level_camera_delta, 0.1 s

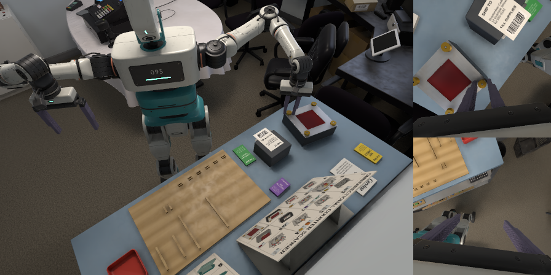R -522 624 574, 0 100 0, -100 0 -8, 128. L 334 839 810, 0 100 0, -97 0 23, 29. Base. Camera 930, -6 78 62, 100 7 0

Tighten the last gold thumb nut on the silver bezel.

R500500500 L500500500500500500484 B500500500
